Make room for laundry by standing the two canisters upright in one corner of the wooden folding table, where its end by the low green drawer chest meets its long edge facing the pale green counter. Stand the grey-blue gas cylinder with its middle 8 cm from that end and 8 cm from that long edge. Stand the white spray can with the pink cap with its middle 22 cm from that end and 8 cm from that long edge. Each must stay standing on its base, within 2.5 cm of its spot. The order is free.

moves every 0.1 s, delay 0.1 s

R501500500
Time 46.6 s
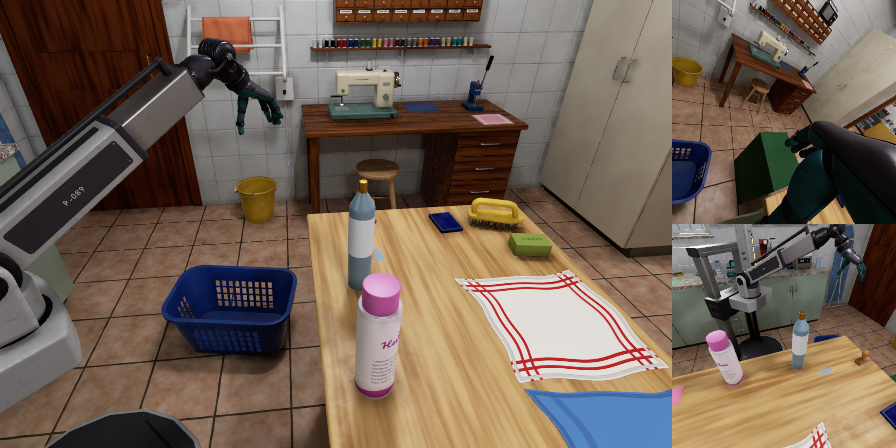C532 R445588526500600500562500578093t515490622i521603619m504605623r487605619l472601598e416549485

R504500495501501500500
R508501487503503501500
R514502475505505502500
R519502464506507502500
R523502456508508503500
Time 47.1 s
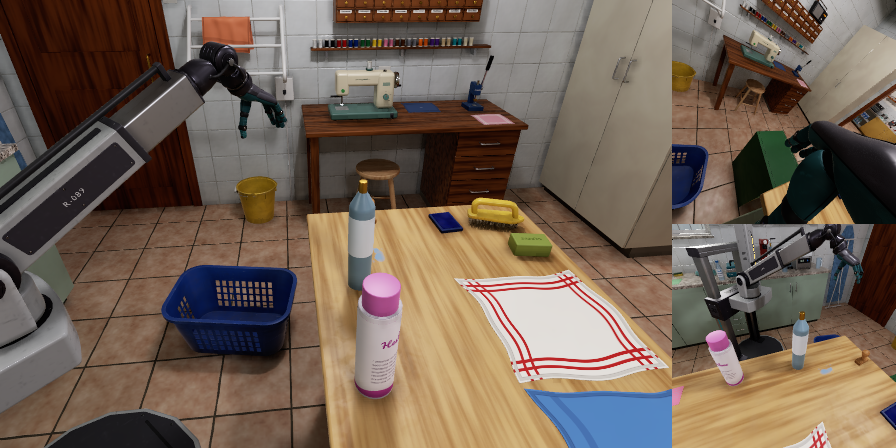C532 R448589521499600504565497576093t515490622i521603619m504605623r487605619l472601598e418551479

R523502453509509503500
R522503452509510503500
R522503451510510503500
R521503450510510504500
R520503450510511504500
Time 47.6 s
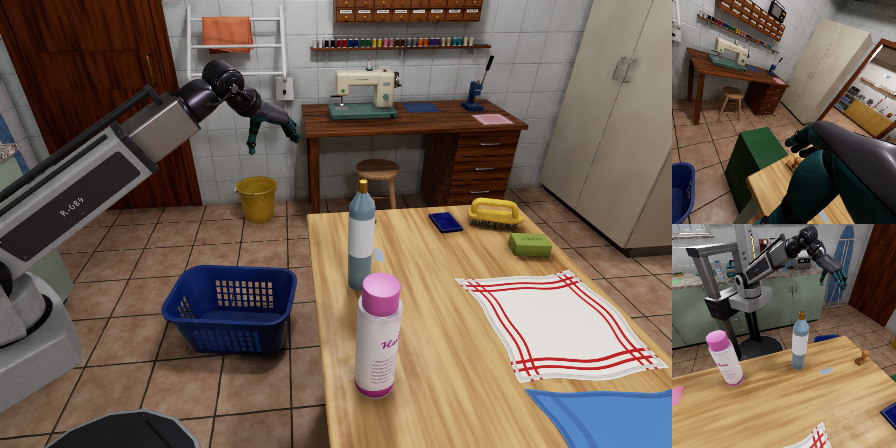C532 R459590495496597523578489562093t515490622i521603619m504605623r487605619l472601598e424556451

R519504451510511503500
R518504449510511503500
R517504449510511504500
R517505450510511504500
R517506450510512504500
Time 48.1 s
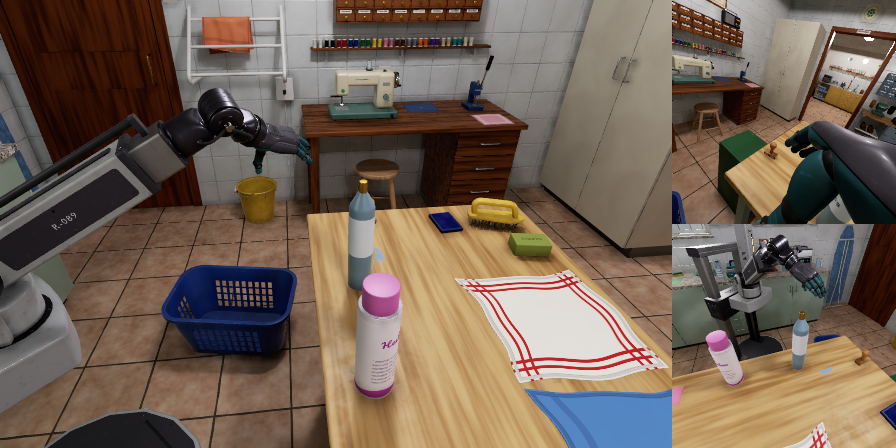C532 R469591468496590543589484542093t515490622i521603619m504605623r487605619l472601598e427563424

R518507450511512504500
R519509451511512504500
R520511452511512504500
R521513455511512504500
R524516457511513504500
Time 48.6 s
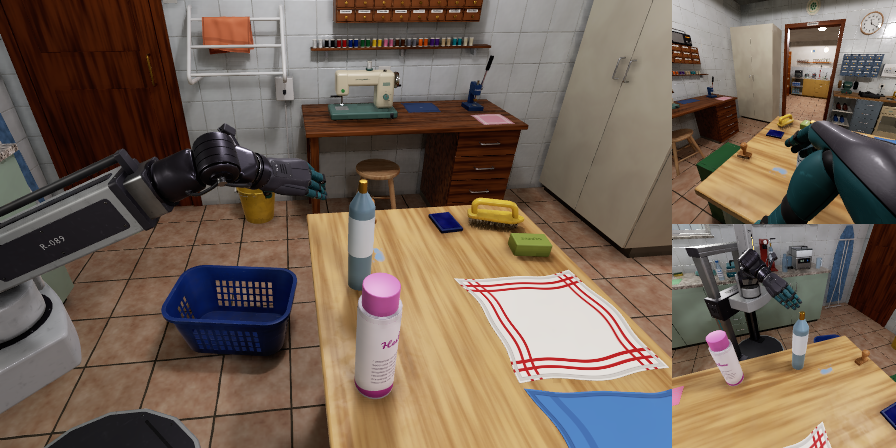C532 R479595440501578562597485517093t515490622i521603619m504605623r487605619l472601598e429572400

R527521461512513504500
R530525467512513504500
R534528476511513504500
R535530484511513504500
R533529491510512504500
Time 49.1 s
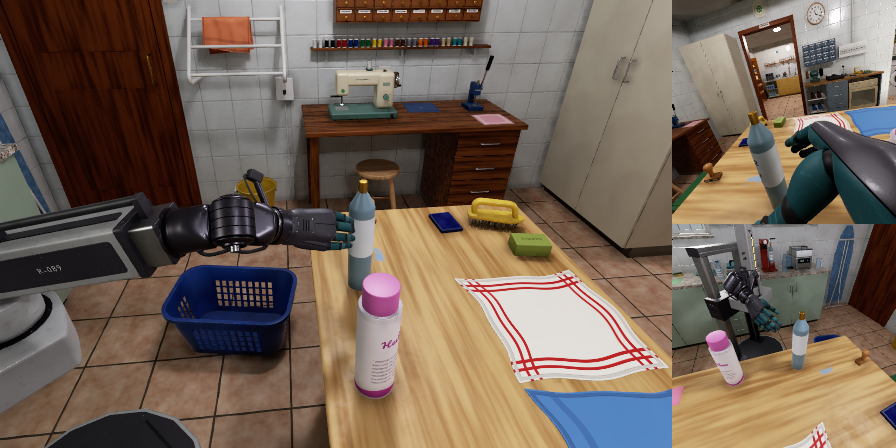C532 R494606421512562577599491491093t515490622i521603619m504605623r487605619l472602598e436586384

R529525497509510503500
R523519501507508502500
R516513502504506502500
R509507503502503501500
hold
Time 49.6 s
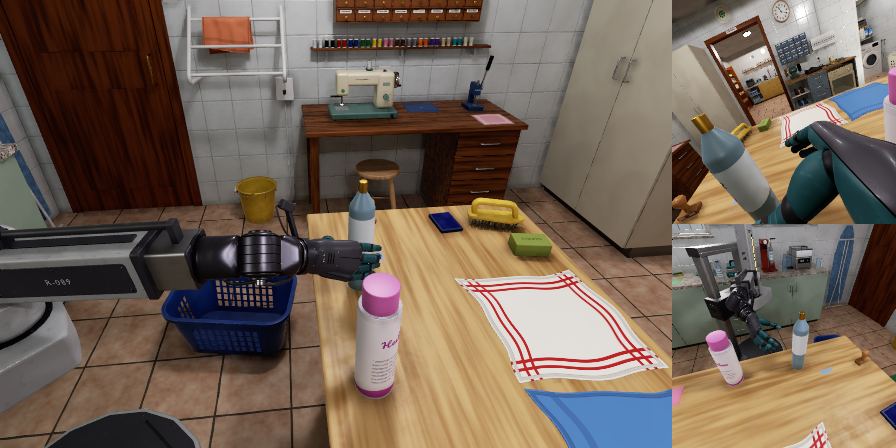C532 R509618418523550584596500474093t515490622i521603619m504605623r487605619l472602598e445598383

R501501502
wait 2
R500500501
hold
R501500502
hold
R500500502
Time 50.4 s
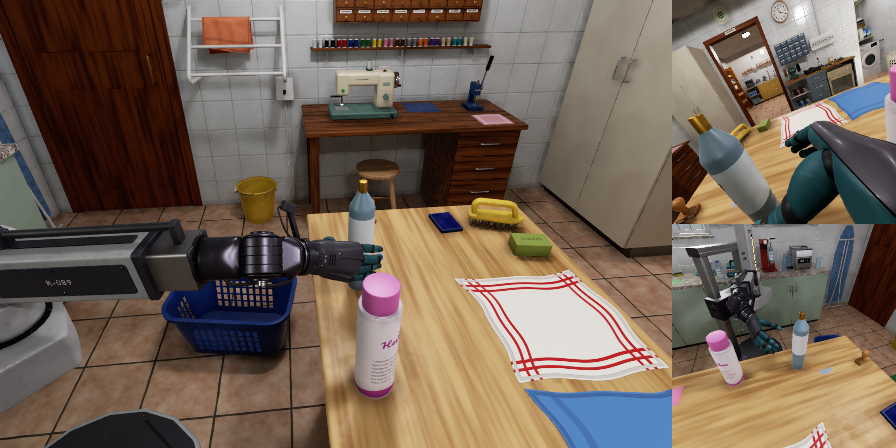C532 R509618418523550584596500473093t515490622i521603619m504605623r487605619l472602598e445599384

hold
hold
R502500509t500502500i500498501m500498500r500498500l500499501
R504501518t500505500i500496501m500495500r500495500l500497502
R507501528i500496501m500495500r500495500
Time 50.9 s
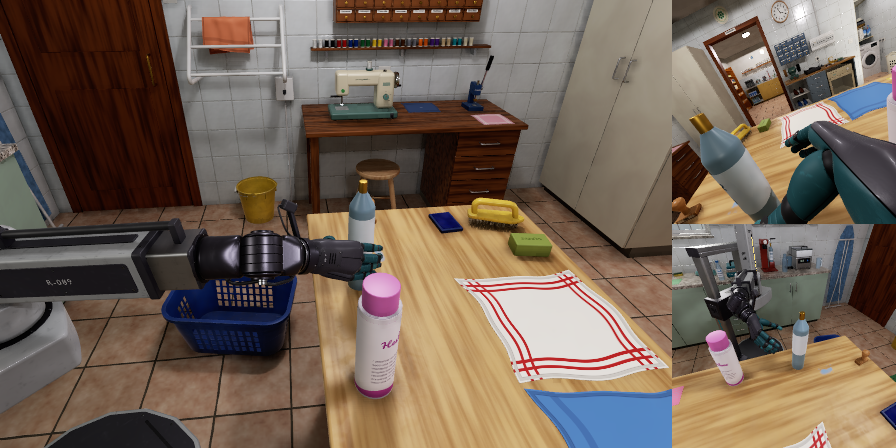C532 R509618418523550584596500473093t515490622i521603619m504605623r487605619l472601598e446599385

R509501535t500505500m500495500r500496500l500497502
R509501535t500505500m500495500r500496500l500496502
R507500528500501500500t500504500m500495500r500496500
R505500520t500503500i500499501m500497500
R504501513i500496501
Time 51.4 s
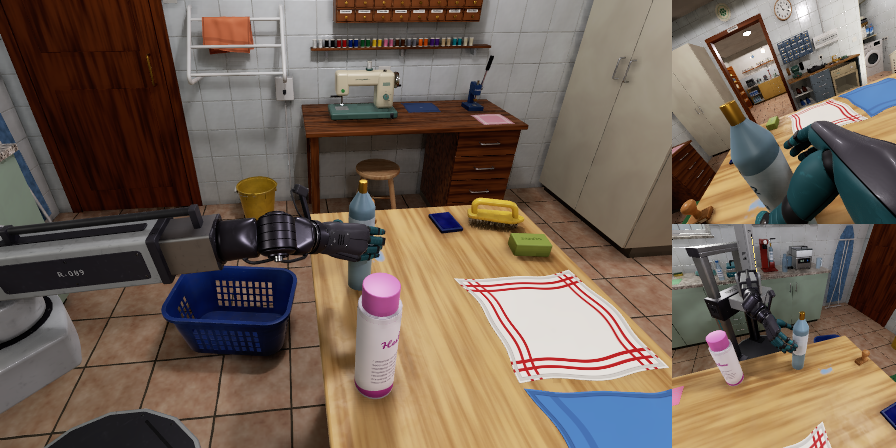C532 R513618435524550584596500473084t515499622i521599620m504596623r488597620l472596602e450599398

R502501507i500496501
R501500503
hold
hold
Rt500501500i500489502m500498500r500499500
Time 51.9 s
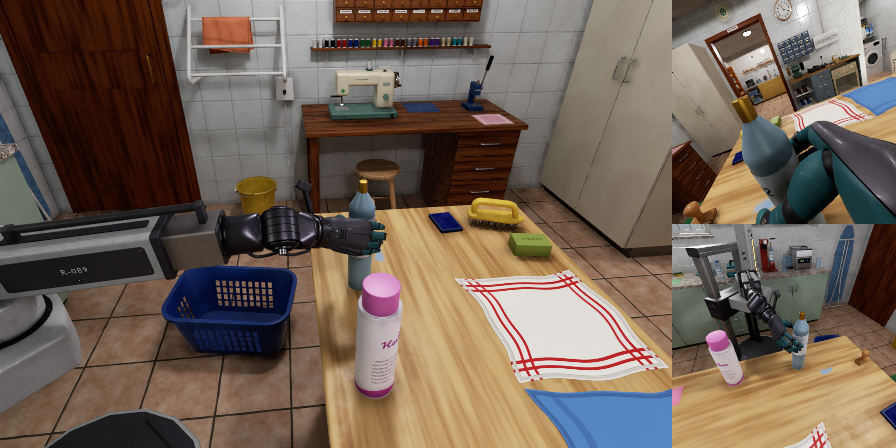C532 R514618439524550583596500473080t515500622i521595621m504595623r488596620l472595602e450599401

Rt500504500i500486502m500495500r500496500l501497501
Rt500504500i500489501m500495500r500496500
Rt500504500i500498500m500495500r500496500
Rt500504500i500502500m500495500r500496500l500501500
Rm500495500r500496500
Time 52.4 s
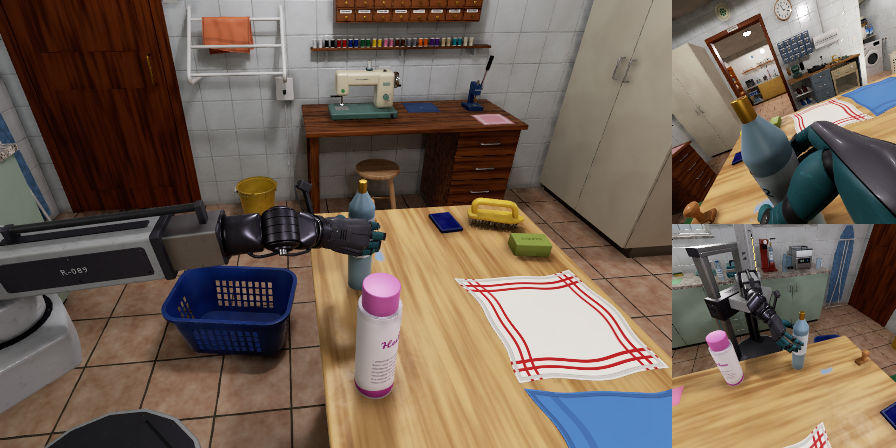C532 R514618439524550583596500473067t515505622i521584623m504589623r488591620l472592603e451599401

Rt500503500i500501500m500495500r500496500l500500501
Rt500503500m500495500r500496500l500497501
Rt500504500i500501500m500495500r500496500l500496502
Rm499500500r500496500
Rt500503500m500501500r500496500
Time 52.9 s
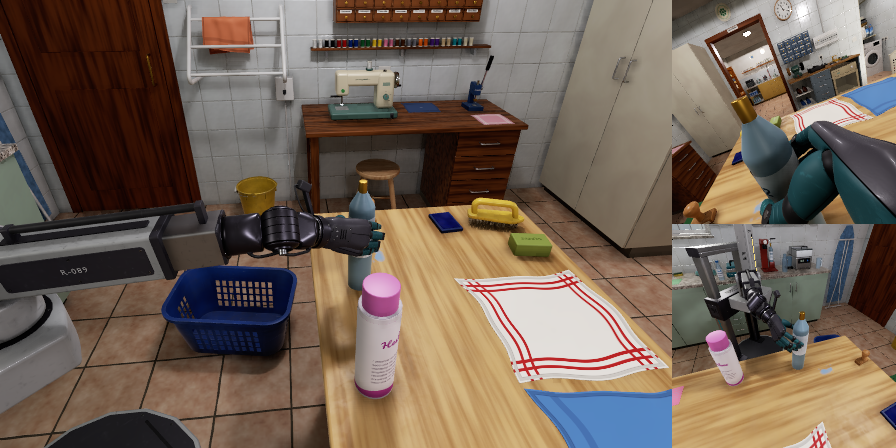C532 R514618439524550583596500473060t515510622i521587623m504583623r488585620l472590604e450599401

Ri500501500r500495500l500497501
Rt500502500i500501500r500495500l500496501
Rt500503500i500501500r500499500l500496501
hold
Rl500501500
Rt500499500l500501500
Rt501513498i499492501m500495500r500498500l500497501
Rt502530492i499482500m500490498r500496499
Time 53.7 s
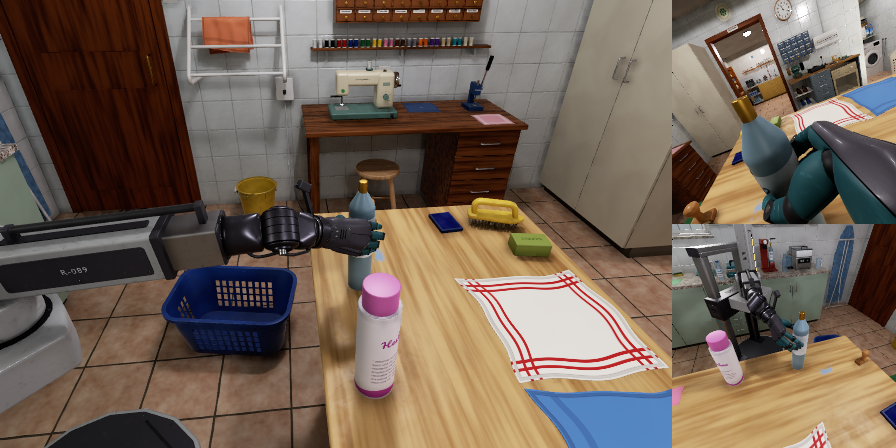C532 R514618439524550583596500473058t515514622i521588623m504585623r488581620l472586605e450599401

Rt504541485i499476499m500486497r500493499
Ri500479499
Rm500486498r500493500l500499500
hold
R500496501t503540484
R500491502m501486497r501493499
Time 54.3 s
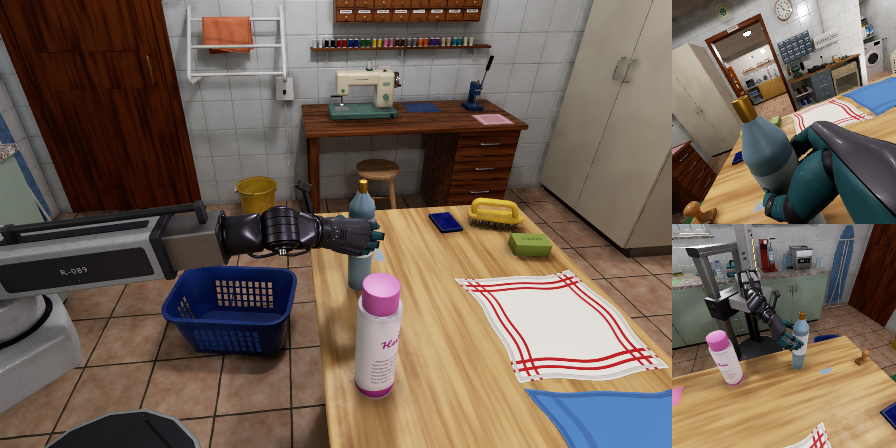C532 R514618439524550584596500473051t516517622i521583623m504583623r487580620l472582606e450599401

R500484504
R499479506
R498480507
R497485508
R498491506
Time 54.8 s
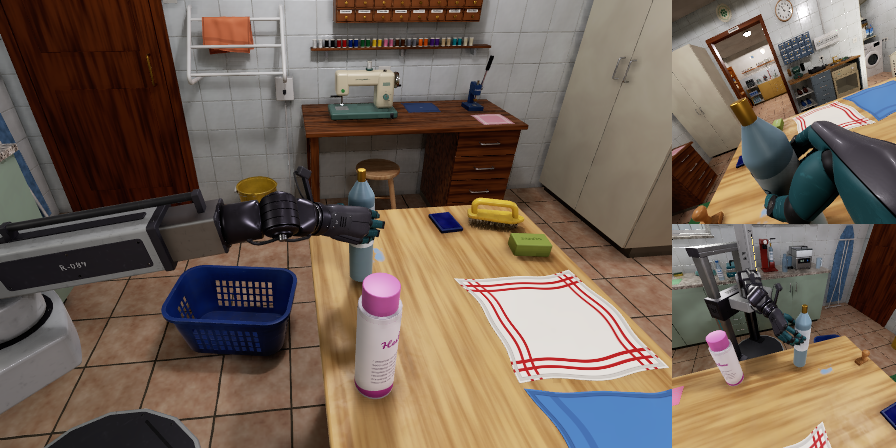C532 R514612440524550583596500473051t513517622i521583623m504583623r487581620l472581606e450593403

hold
Rt507540484m500486497
hold
R499498501
R498498506500501500500
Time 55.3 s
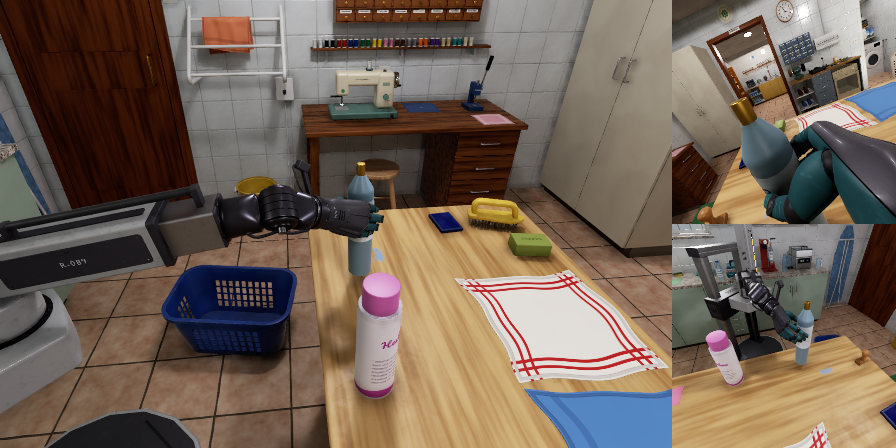C532 R514610442524550583596500473051t514517622i521583623m504583623r487580619l472581606e450592404

R496498514500503500500
R493498524500505500500
R490497535500508500500
R488498544500510501500
R486499550500511501500
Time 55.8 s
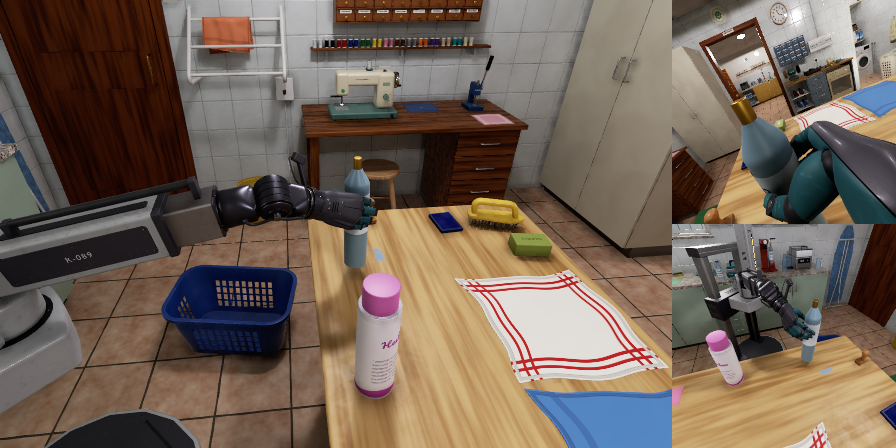C532 R511610452530550581594500465051t515517622i521583623m503583623r487580619l472581606e445592414

R486500551500512500500
R486499551501512500500
R486499549501511500500
R487500546501511500500
R488501542500510501500
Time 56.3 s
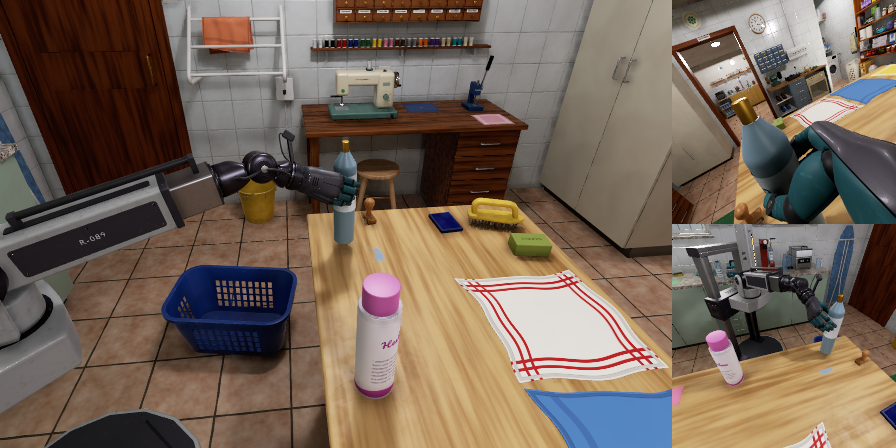C532 R505610477545550574585502447051t515517622i521583623m503583623r487580619l472581606e435592444

R490502538500509501500
R492502533501508500500
R493503530501507500500
R494505525500506501500
R495507519500504501500
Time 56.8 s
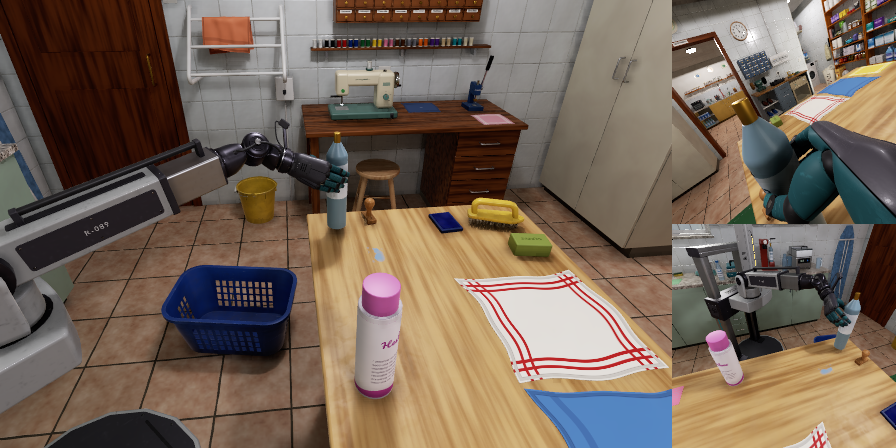C532 R500612498557550565574502433051t515517622i521583623m503583623r487580619l472581606e430593469

R497509512500502500500
R498510507500501500500
R499507503
R499503500
R500501499
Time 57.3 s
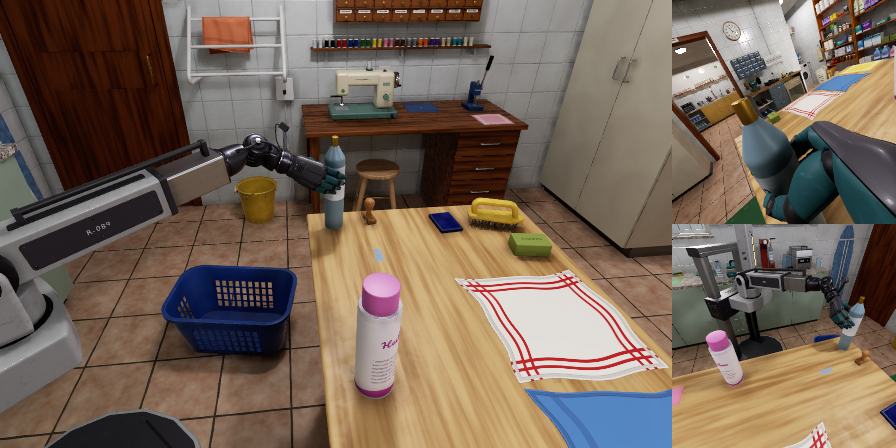C532 R499618506561550562570503429051t515517622i521583623m503583623r487580619l472581606e429597477

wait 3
R501502500t502522494i500490500m500493499r500497500
Rt499500500i499500500m499500500r499500500
Rt499500500i500501500m500501500r500501500l500501500
Rt500501500
Rt500501500i500501500m500502500r500502500l500502500
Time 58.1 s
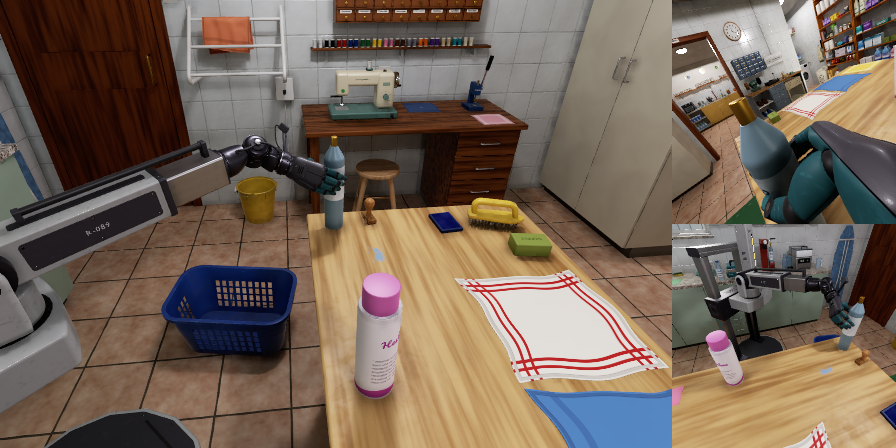C532 R498618506561550562570503429054t516514622i521583623m503583623r487580619l472582606e429598477

R501500499500501500500i500502500m500502500r500502500
Rt500498499i500505499m500505500r500505500l501504499
Rt499492499i500509498m500508500r500508500l501506498
Rt499487499i500512498m500510500r500510500l500508497
Rt499487500i500513497m500511500r500511500l500510496
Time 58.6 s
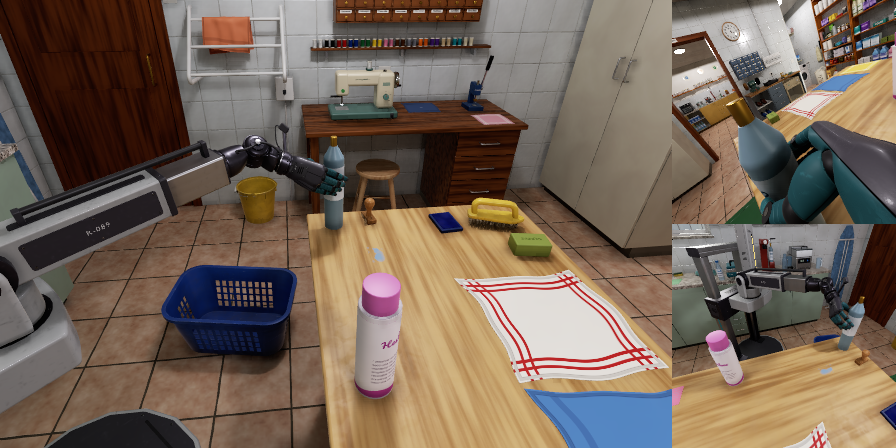C532 R499618506561550561569503428065t516509622i521590623m504589623r488586619l473587605e429598477

Rt500490500i500510497m500511500r500508500l499510496
Rt500492500m501509500r500510500l500508496
Rt500493500r500507501l500506497
hold
Rm500501500r500503500
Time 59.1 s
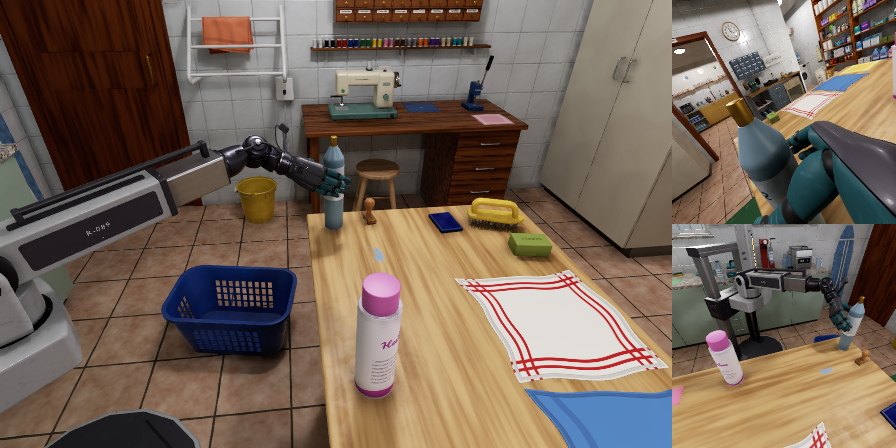C532 R499618506561550561570503428093t515492622i521603619m504604623r487602620l472600599e429598477

hold
R499500499r500502499
R495500495
R490501489
R486501482
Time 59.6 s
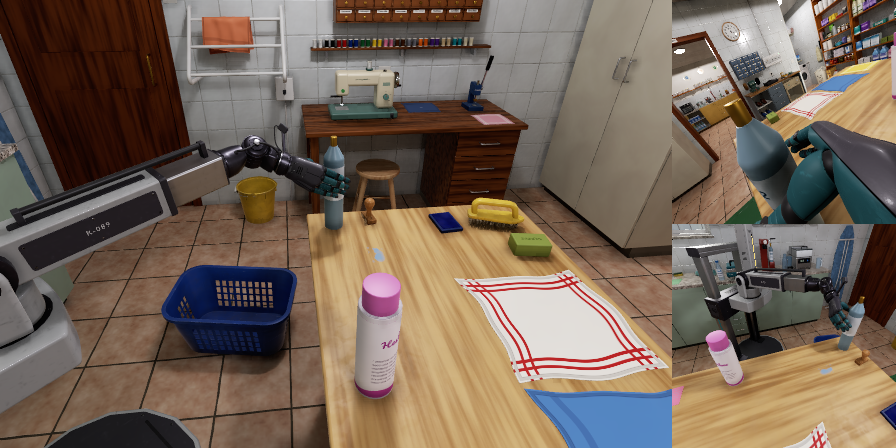C532 R498618505561550561570503428093t515490622i521604619m504605623r487605620l472602598e428598476

R486500472500502500500
R489501462500505500500
R495501455500509500500
R501501452499512500500
R505502451499514500500
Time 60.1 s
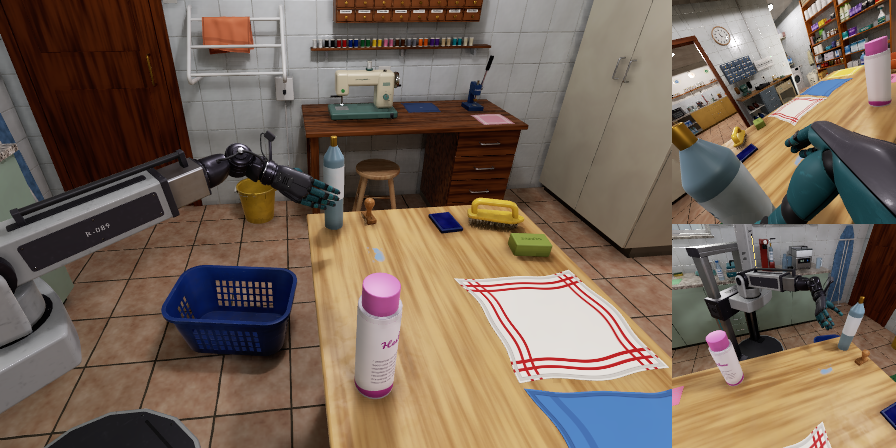C532 R491619487566550557564503423093t515490622i521604619m504605623r487606620l472602598e420599463

R507503451500514500500
R508503451500514500500
R508502450499515500500
R508501451499514500500
R508501450499514500500
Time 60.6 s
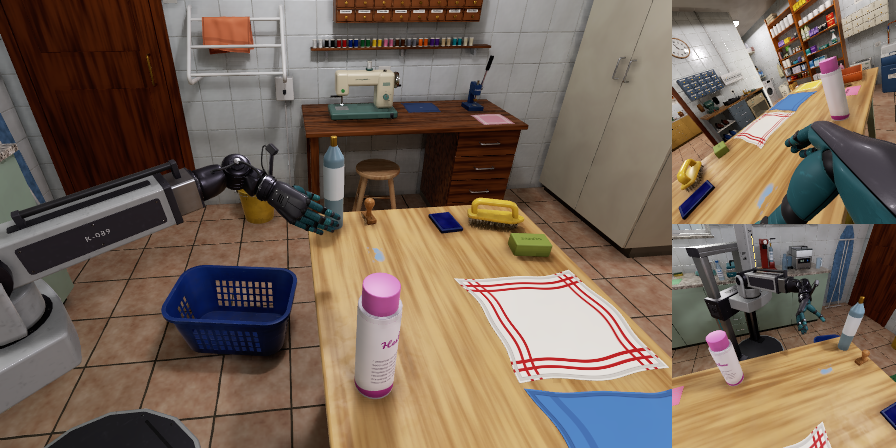C532 R494620459578550538543502410093t515490622i521604619m504605623r487606620l472602598e422600450

R507501450499514500500
R506502450499514500500
R505502449499514500500
R504502449499514500500
R503501450500514500500
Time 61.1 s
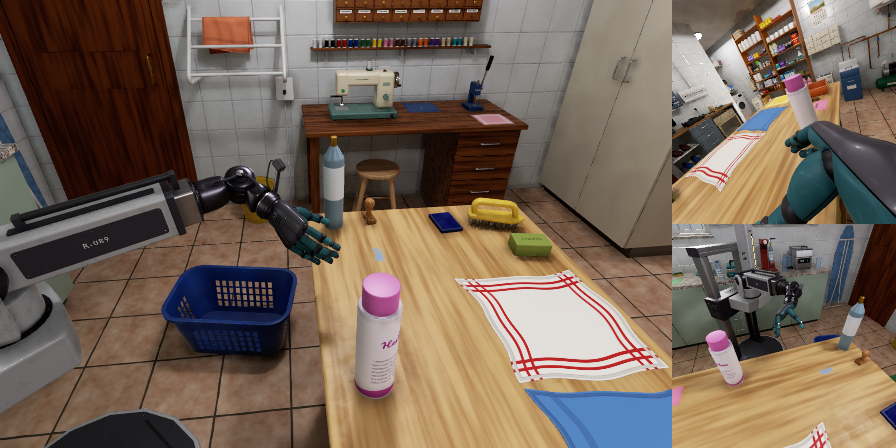C532 R497620430585550517519501402093t515490622i521604619m504605623r487606620l472602598e426601437

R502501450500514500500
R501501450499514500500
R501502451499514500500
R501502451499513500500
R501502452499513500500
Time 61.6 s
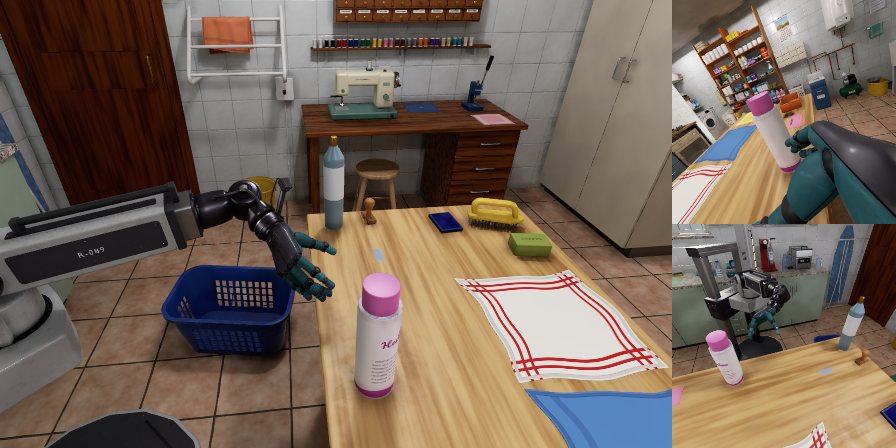C532 R497621402587550496495501400093t515490622i521604619m504605623r487606620l472602598e431601424

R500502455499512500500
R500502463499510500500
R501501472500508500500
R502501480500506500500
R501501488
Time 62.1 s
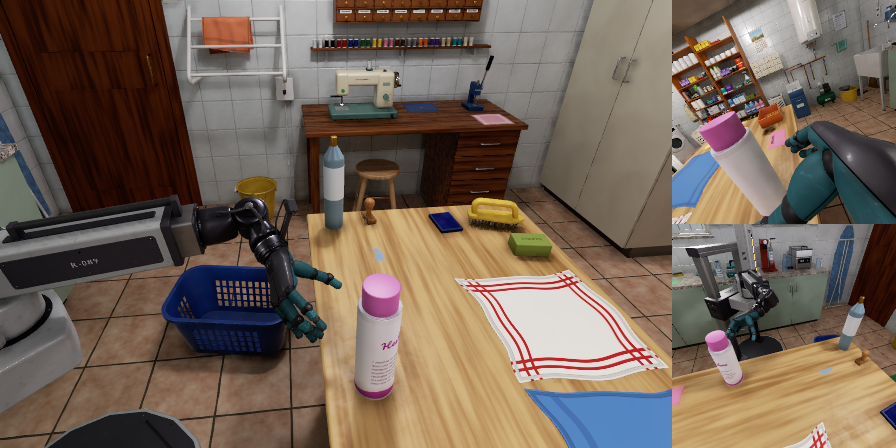C532 R497622380584550480477500403093t515490622i521604619m504605623r487606620l472602598e436602412

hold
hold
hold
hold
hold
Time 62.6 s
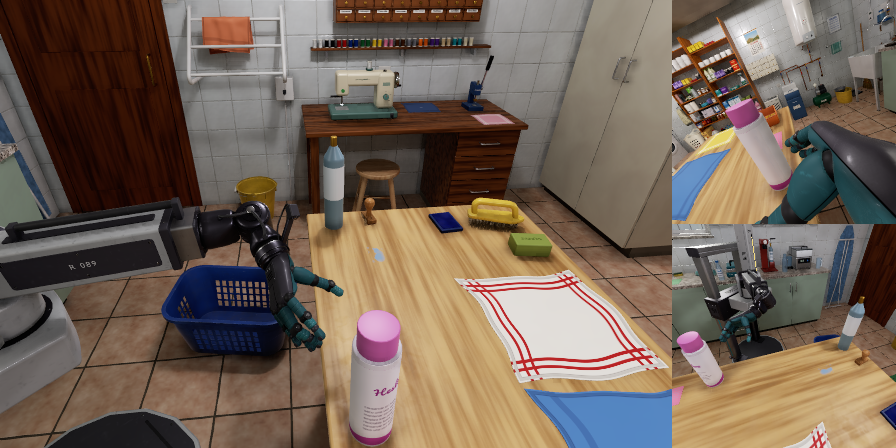C532 R497622376584550477473501404093t515490622i521604619m504605623r487606620l472602598e436602410

R502500495
R503499488
R506499479500501500500
R509499471
R513499467
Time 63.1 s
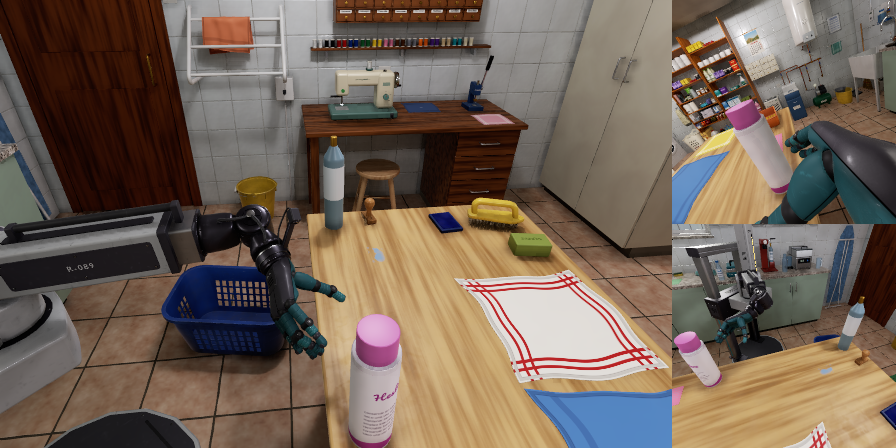C532 R498622370584550477473501404093t515490622i521604619m504605623r487606620l472602598e438602406

R518498467
R523499474
R525499483
R524499490
R522499494
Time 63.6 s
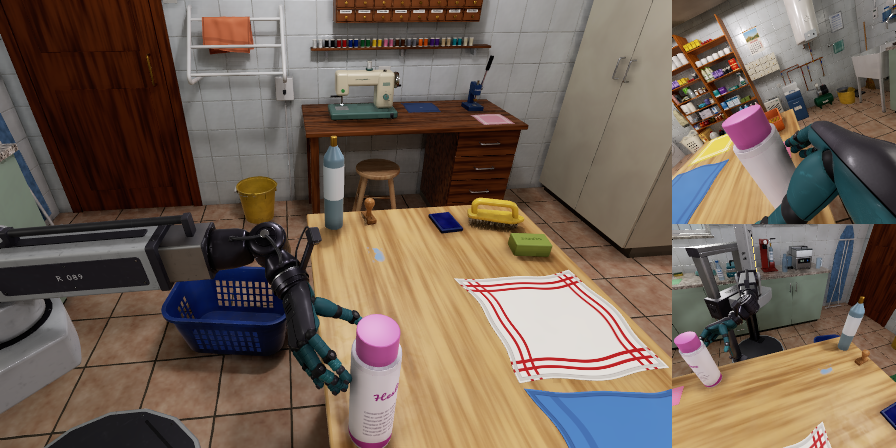C532 R508622355583550477473501404093t515490622i521604619m504605623r487606620l472602598e448602393

R516500498
R510500499
R505500500
Ri500499500
hold
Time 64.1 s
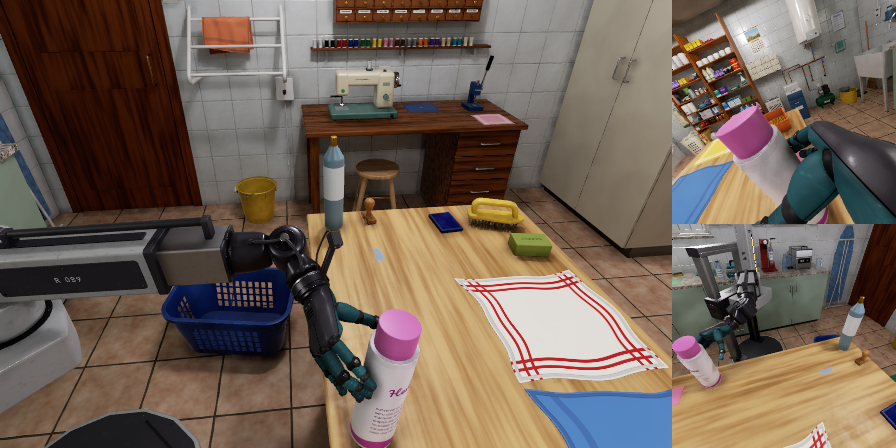C532 R516622352583550476472501404093t515490622i521604619m504605623r487606620l472602598e455601391

hold
hold
hold
R500500500
R500500498
R500500495
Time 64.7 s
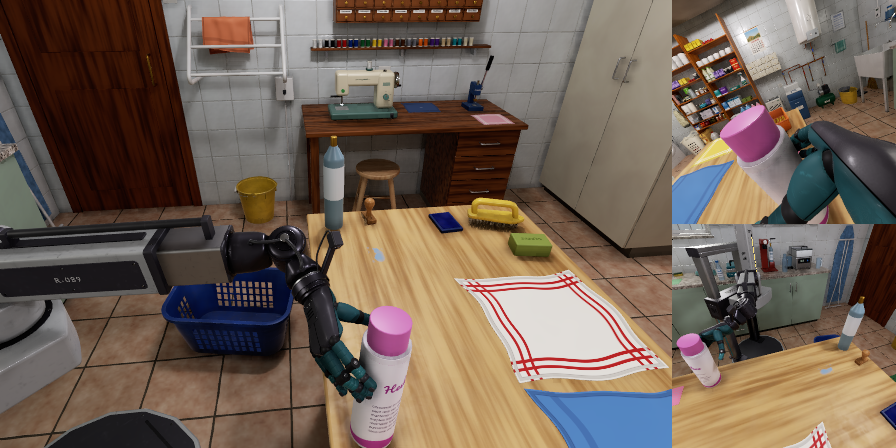C532 R516622352583550476473501404093t515490622i521604619m504605623r487606620l472602598e455602391

R500500492
R500500492
R501500493
R501500495
R500500497i501499500
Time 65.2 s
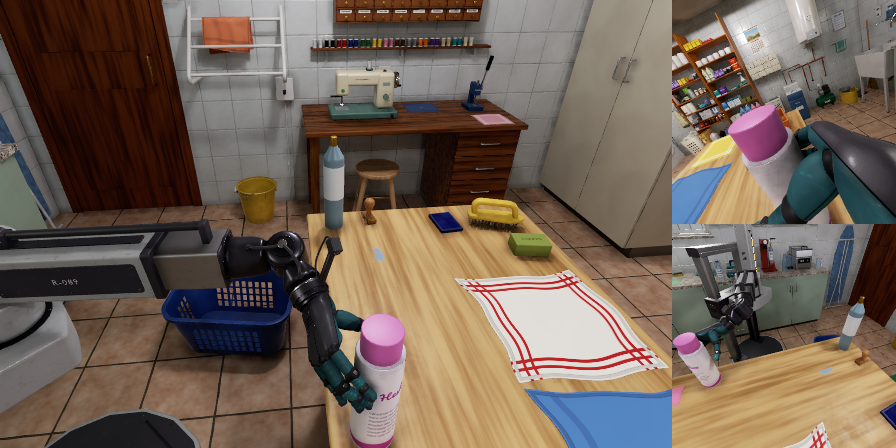C532 R516622348584550477473501404093t515490622i521604619m504605623r487606620l472602598e455602388

Ri501498501
R500499500i500500501
hold
Ri499501500
Rt500502500i500499500m500498500r500498500l500499501
